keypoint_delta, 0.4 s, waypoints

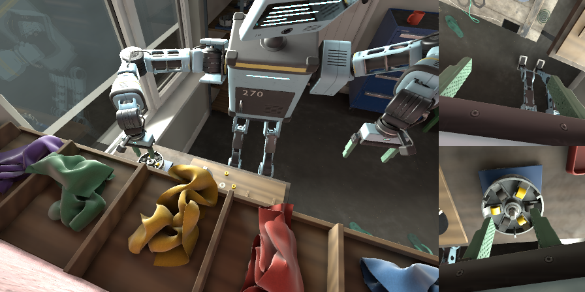R -323 724 565, 0 100 0, -98 0 20, 52. L 477 563 430, 0 100 0, -98 0 18, 110. Base. Camera 1685, -1 76 65, 100 1 0

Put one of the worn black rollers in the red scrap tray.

R509528481468501521532501480 L500500500 B500500500
